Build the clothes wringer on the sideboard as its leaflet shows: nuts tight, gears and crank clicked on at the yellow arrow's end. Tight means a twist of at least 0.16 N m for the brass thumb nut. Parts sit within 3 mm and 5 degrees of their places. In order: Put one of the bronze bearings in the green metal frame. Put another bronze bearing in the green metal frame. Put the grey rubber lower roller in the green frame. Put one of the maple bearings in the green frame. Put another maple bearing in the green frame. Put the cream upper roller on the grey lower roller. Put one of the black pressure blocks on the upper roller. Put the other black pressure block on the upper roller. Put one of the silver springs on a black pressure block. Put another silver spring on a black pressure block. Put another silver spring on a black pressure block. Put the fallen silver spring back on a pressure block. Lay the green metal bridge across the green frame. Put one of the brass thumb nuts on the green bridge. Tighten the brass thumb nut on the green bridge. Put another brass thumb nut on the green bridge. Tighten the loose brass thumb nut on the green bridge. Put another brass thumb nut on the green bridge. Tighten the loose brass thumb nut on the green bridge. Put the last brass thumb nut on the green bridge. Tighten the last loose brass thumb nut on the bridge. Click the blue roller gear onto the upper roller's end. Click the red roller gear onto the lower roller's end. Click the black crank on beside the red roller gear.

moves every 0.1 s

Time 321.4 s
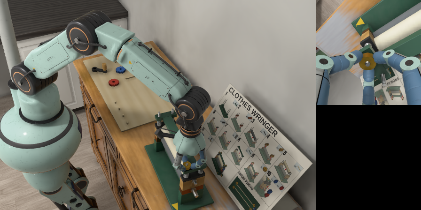C542 R523713416500600500577500564019t500482645i513509645m485509646e453623461

R499499499500558500500
R498499498500558500500
R498499499500558500500
R498499499500557500500
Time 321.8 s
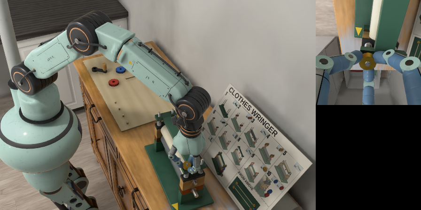C542 R523713416500600500598500482019t500482645i513509645m485510646e453623461

R498499499500558500500
R498499499500558500500
R498499500500558500500
R498499500500558500500i479486485m522482483
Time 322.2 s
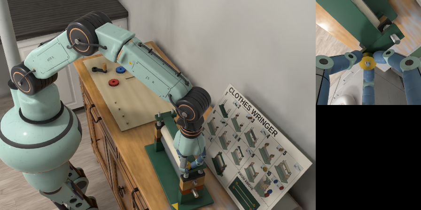C542 R523713416500600500549500413019t500482646i514509645m486509646e454623461

R498499500500558500500
R498499501500558500500
R498499501500558500500
R498499501500557500500
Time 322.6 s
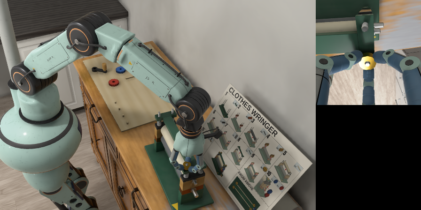C542 R523713415500600500466500406019t500482646i514508645m485509646e454623461

R499499501500558500500
R499499501500559500500
R499499501500558500500
R499499501500558500500i480486486m521482484
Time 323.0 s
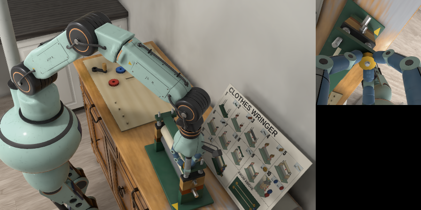C542 R523713415500600500406500466019t500482646i513508645m485509646e453623461

R499499501500558500500
R500499500499554500500t500515493i484489490m517487489
R500499500499535500500t500505498i494496497m506495497
R500499500500511500500t500499500i501501500m500501500
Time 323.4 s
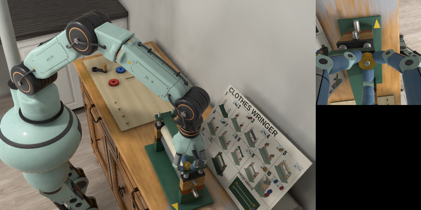C542 R523713416500600500404500528020t500480646i514508646m484509646e453623461

R501499500500480500500t500497500i503502500m498502500
R501500500500454500500t500496500i504502500m497502500
R500500500500443500500
R500500500500441500500t500499500
